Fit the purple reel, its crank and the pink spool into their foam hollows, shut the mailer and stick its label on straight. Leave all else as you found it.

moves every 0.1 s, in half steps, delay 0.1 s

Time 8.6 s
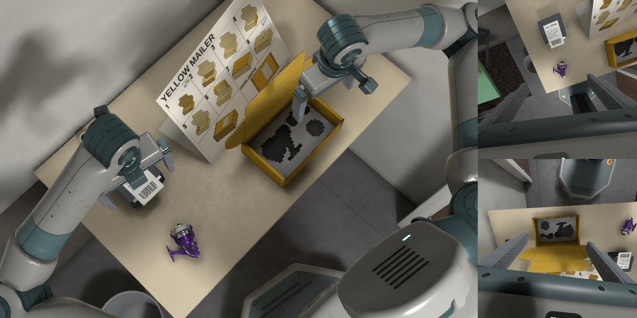C572 R536790378500600500418500443125e610758401 L439781327500600500583500556128e394749265

R523554539500468500500e563474491
R531576562499452502491e579468486
R537586586499438502500e580482482
R538586601499428502491e571498480
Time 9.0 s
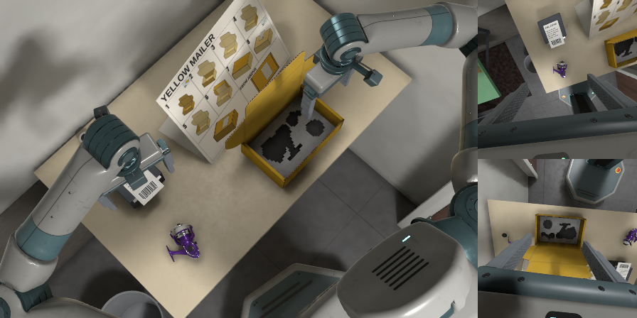C572 R541803389501600499436499423100e621754399 L439781327500600500583500556128e394749265

R532578612499422502500
R526568618499416502491
R522556622500414503500
R519548623500412503492
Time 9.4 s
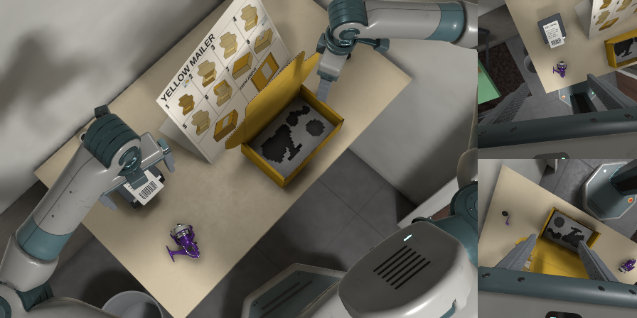C572 R544812405501600497471498404091e628755397 L439781327500600500583500556128e394749265

R519542620500412503500
R517540616500410503493
R516540611500410503500
R517544606500410503492
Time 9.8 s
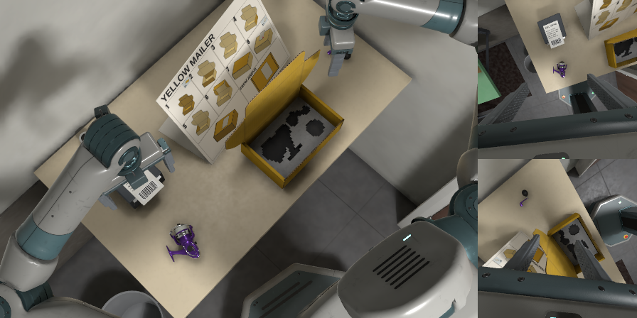C572 R548820426501600496525496403068e627757397 L439781327500600500583500556128e394749265

R519548600500410503500
R522554592500410503493
R525562585500410503500e471510506
R528572574499410504493
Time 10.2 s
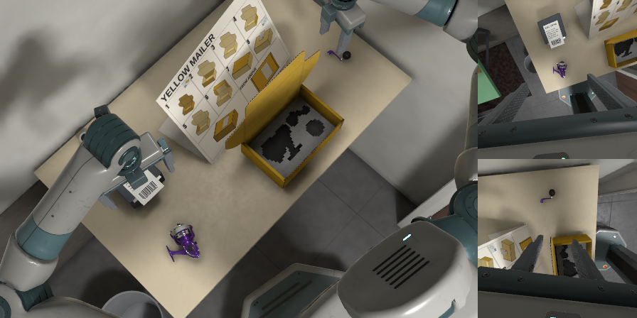C572 R551830441501600495567496426054e623758398 L439781327500600500583500556128e394749265

R530584564501410506500
R534596555501412506494
R538608543501412506500
R540618534499412504495
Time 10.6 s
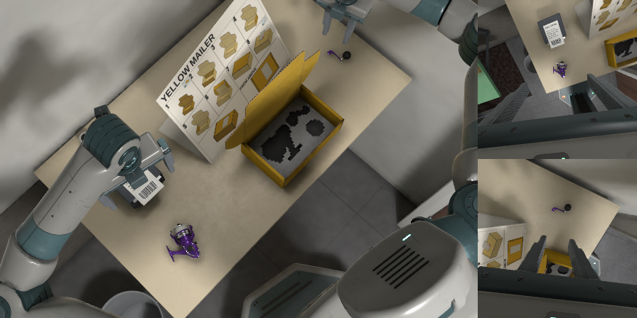C572 R556843449501600495592497461048e620763397 L439781327500600500583500556128e394749265

R541622525499418504500
R541620518499424504500
R536608509500436503500
R529590504500448503497
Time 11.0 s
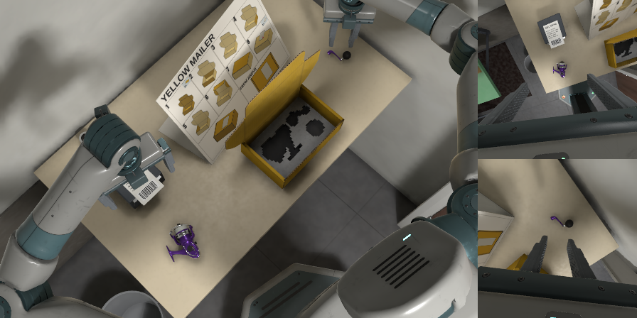C572 R563862453501600494600499502043e617770396 L439781327500600500583500556128e394749265

R522564501502464501500
R514542498502476501500
R508520499
R505508496
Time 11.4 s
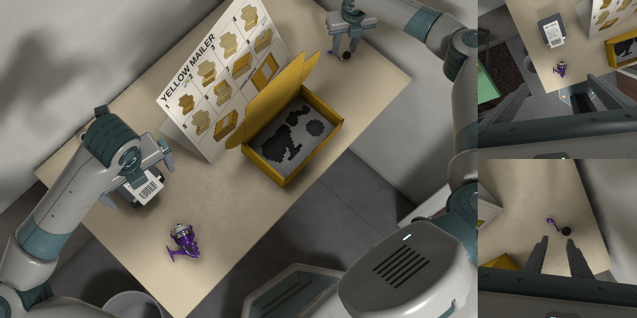C572 R566871453501600494598500520040e616774395 L439781327500600500583500556128e394749265

hold
hold
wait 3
R499494494
hold
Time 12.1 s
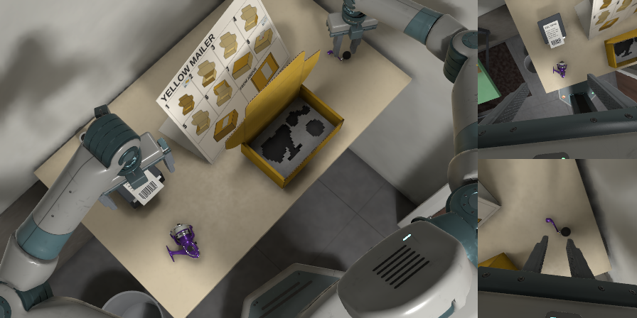C572 R566871453501600494598500520040e616775395 L439781327500600500583500556128e394749265

hold
hold
hold
R508510503
R516522512
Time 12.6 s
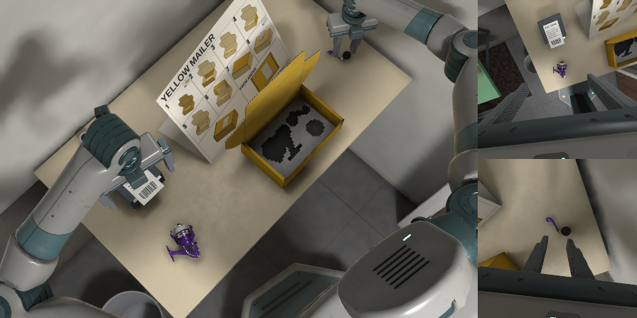C572 R567872453501600494598500520040e616775395 L439781327500600500583500556128e394749265

R523536516500498500500
R526542519
R521544512
R514544508
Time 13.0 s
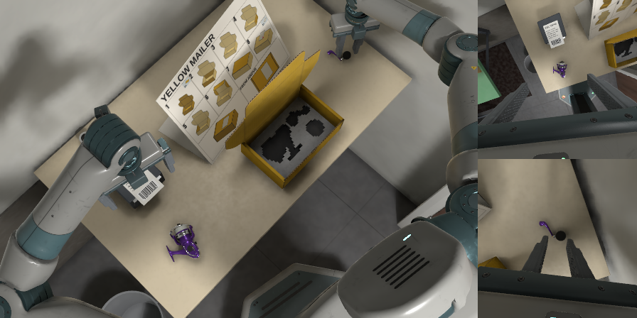C572 R570878456501600494598500521040e612778394 L439781327500600500583500556128e394749265

R508538503
R503528500
R501516498
R501506498
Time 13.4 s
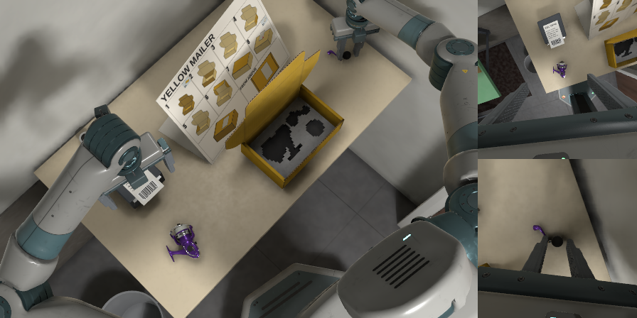C572 R571883457501600494598500521040e609781393 L439781327500600500583500556128e394749265

hold
hold
R500498497500500500460
hold
hold
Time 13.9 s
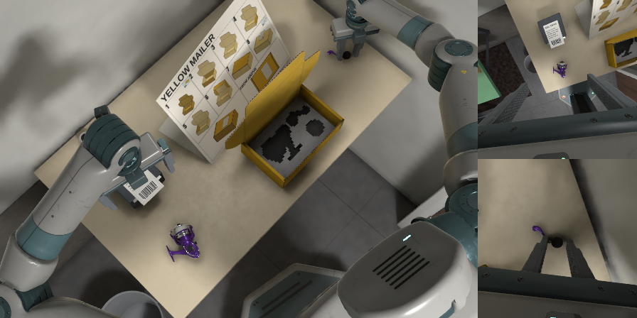C572 R571884457501600494598500521025e609781393 L439781327500600500583500556128e394749265

hold
hold
hold
R501478496e500486507 L498516496500510500500e497498490
R496460495500504500500e511474508 L495538496501524498493e492494477
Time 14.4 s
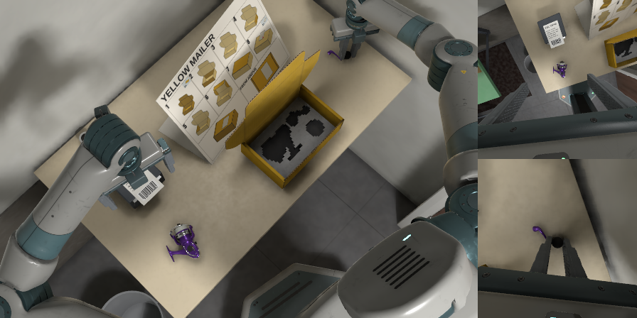C572 R571883457501600494598500521024e609781393 L439781327500600500583500556128e394749265

R474442488502522501500 L492570497501548498500e487490463
R448436477502544501500 L494596495504568498489e486490455
R436434466503564502500 L496612492504584498500e489510457
R439430458503578502500 L500618490505590496496e494534461
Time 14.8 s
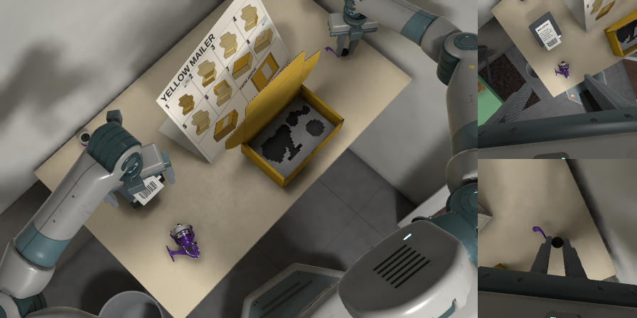C572 R565874455500600495600500502024e613775395 L438794327501600500596499527116e392748259

R451428452503584502500 L503612490505594496500e498546469
R461428445502586504500 L505606489507594497496e501552471
R473430438501588506500 L508596489506594499500
R481434434501588506500 L509590487507594500496
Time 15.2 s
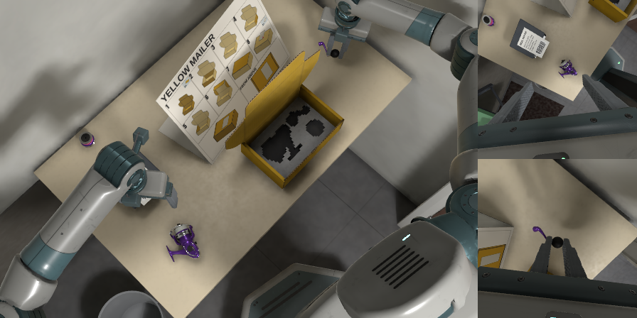C572 R557862446496600499588503452024e622771394 L439814326503600502595497470104e391755254

R480444429498588506500 L512586487507594500500
R477456426498588506500 L512584487507594500496
R468468422497588508500 L512580487507594500500
R463478419497588508500 L512576487507594500497
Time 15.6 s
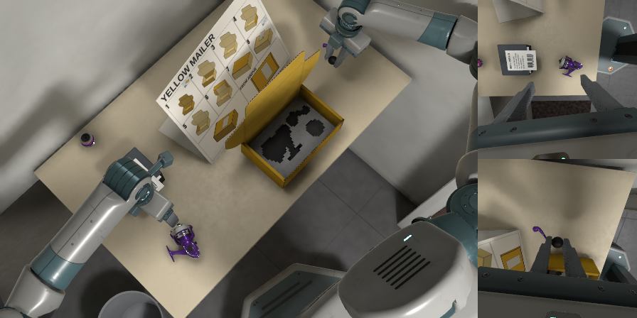C572 R554856436493600501560505420024e630769392 L441826324504600503573499431100e392762251

R452488413496586509500 L513572485508594499500
R445498408496586509500 L513570485510594500496
R433510405496586509500 L516568485510594500500
R426522402495586511500 L517566483509594501496
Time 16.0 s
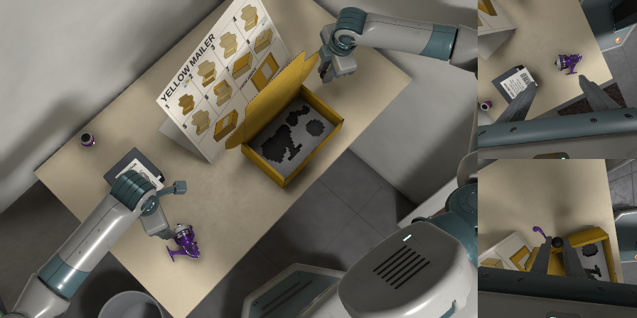C572 R546855423490599504517506402024e631773390 L443837322507600504529502404093e393766248

R419534404495582511500e458552494 L519564484510594503500e504516495
R420540410493576510500 L519564487510594503496
R426540422494564508500 L521562488510594503500
R437534437494552508500 L521562488510594503496
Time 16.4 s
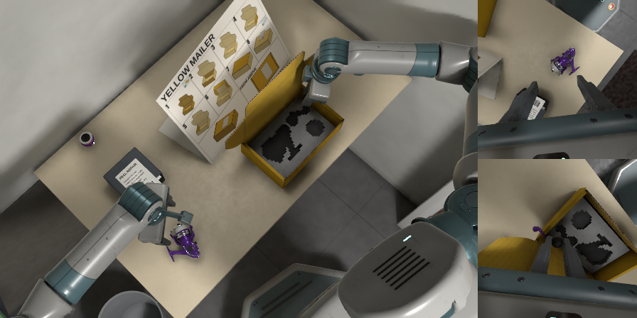C572 R533861409487599506475503403024e625781389 L446848321508600505478507403085e393769247

R454526454495536506500 L522560486512594501500
R471516469496524505500 L522558486513594502496
R486508482 L522556486512592504500
L521554488512586504500
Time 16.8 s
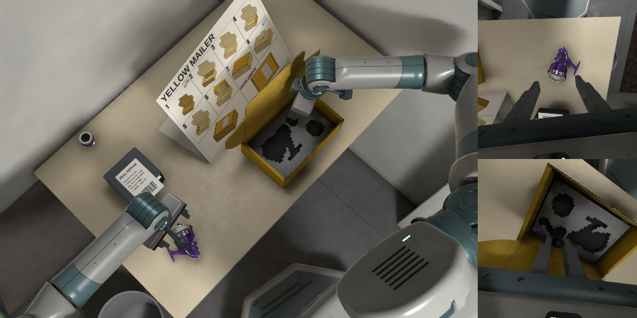C572 R527865403485599506459500409024e621786388 L449857319510599507433512427077e394772246

R498500496502504501500 L519548491510576503500
L516542492509562501497
L512530494506546502500
L508520496504532501500
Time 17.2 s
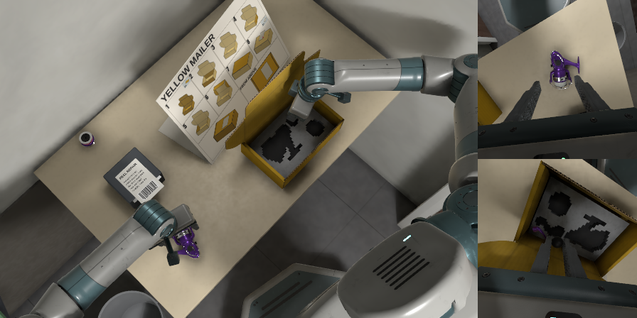C572 R526865402485599507458500409024e621787388 L452865318511599508411514457074e395774247

L504510498
hold
L501500498502502501500
hold
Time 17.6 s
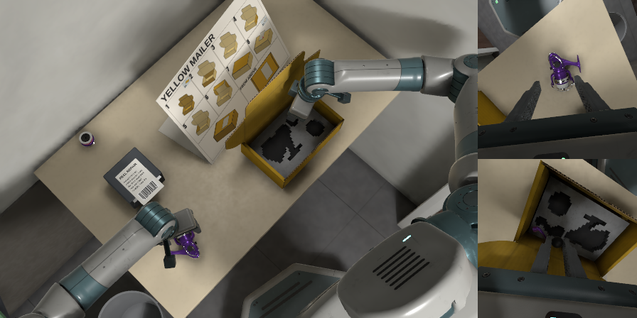C572 R526865402485599507458500409024e621787388 L452866318512599508408514465074e395774247

hold
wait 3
L501498496
R503498500
hold
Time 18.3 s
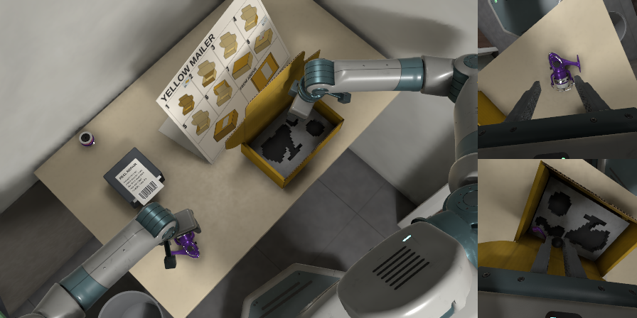C572 R526865403485599507458500409024e621787388 L452866317511599508408514465074e395774247

hold
hold
R500518497500502500500 L500516497
R501536496500504500500 L498536499500502500500
R502548494 L500558500
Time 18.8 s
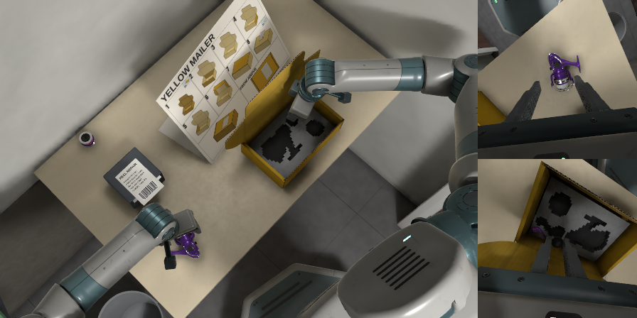C572 R527866403485599507457500410024e621788387 L452867317511599508408514464074e396775247

R502548494500504500500 L502570501
R502542497 L503568500
R501534498 L503556500
R502522497 L501536498
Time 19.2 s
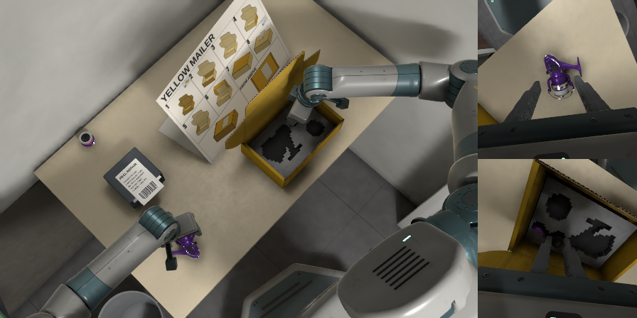C572 R527874402485599507455500411024e620791385 L452878318512599508407514465074e398780248

hold
R501502498
hold
hold
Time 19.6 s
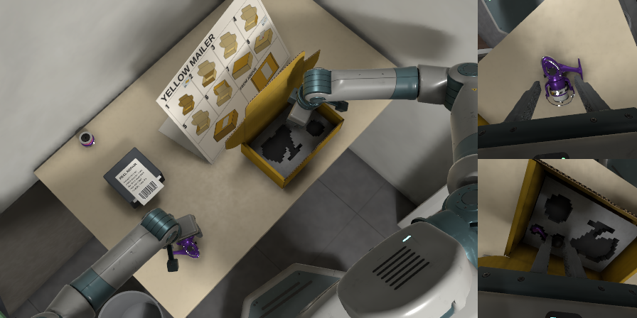C572 R527876402485599507455500411024e620792385 L452881318512599508407514465074e399782248

L501498498500500500460
L501498498500500500460
L501498498500500500460
L501498498500500500490
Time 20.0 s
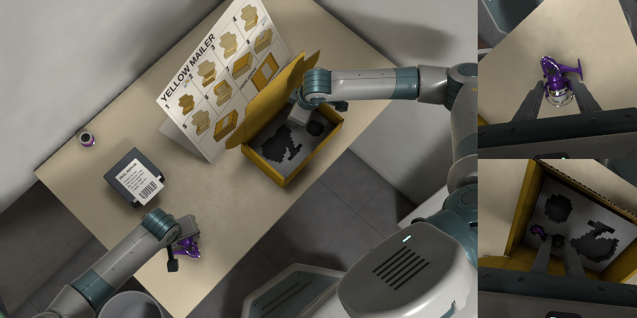C572 R527876402485599507455500411024e620792385 L452881318512599508407514465058e399782248

L501498498500500500490
L501498498500500500490
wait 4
R501498498500500500515 L501478498
R501496498500500500506 L505460504500496500500
R501480498 L520450527497478500500e501486533
R503458500500496500500 L541452549494456501500
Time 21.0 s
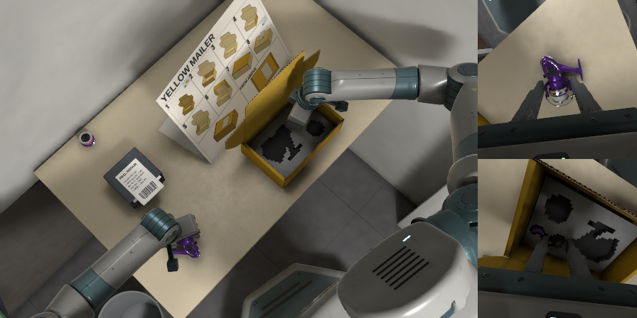C572 R527876402485599507455500411030e620792385 L452878318511599508408514464058e398780249

R519434509501486498500 L565454574493436503500
R539416518502474494500 L581452586492426504500
R556400526503460492500 L595450591495424504500
R562386530503450490500 L601448588495424504500
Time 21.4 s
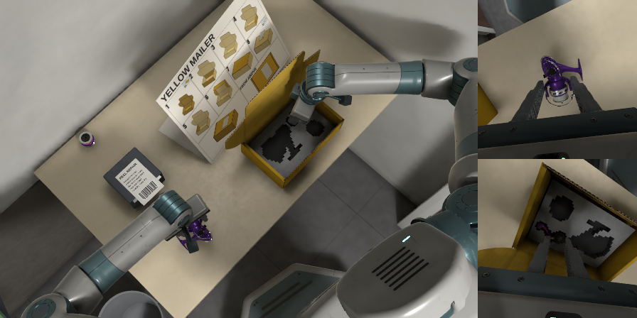C572 R531864405486599507466502406030e624784388 L464870331507599507428510432058e404784264

R556378531503442490500 L605446584498426503500
R546372531503438490500e523416526 L606442579498426503500
R531370535504432488500e506420529 L604440578498428503500
R521372542502428487500e490424530 L604442578499428504500
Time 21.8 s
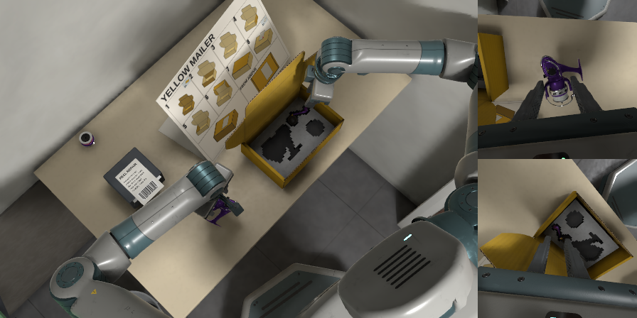C572 R539845410490599505498505400030e630771392 L480862344502600507461507408058e416788282

R512380555502424487500 L604446578500428503500
R509390569499422487500 L607450578502426504500
R508414580498420489500 L606458579502422504500
R509440586498424489500 L604466581502420504500
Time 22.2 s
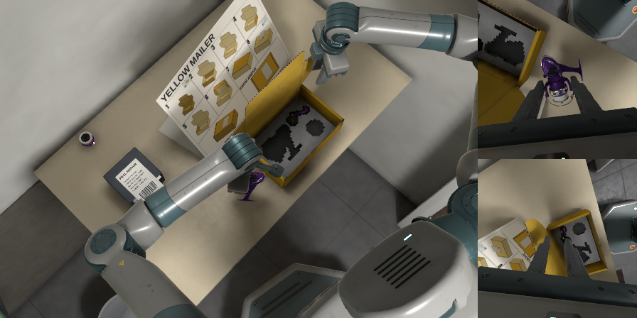C572 R541828421495600502539504408030e627761396 L497854357497600507500507400058e433791299

R513470584499432492500 L598480583505416504500
R514490577500444493500 L589498585506414505500
R512500558499460494500 L577524581508416503500
R508502540501474496500 L561544576509420504500
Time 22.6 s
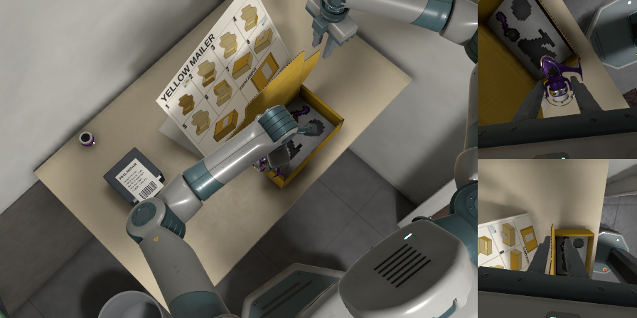C572 R543825432499600500566501424030e622758398 L510853370492600506539508408058e454794311

R504500522501486498500 L539558563509432504500
L520562547508446503500
R499498502 L508550530506462502500
L501536518504476501500
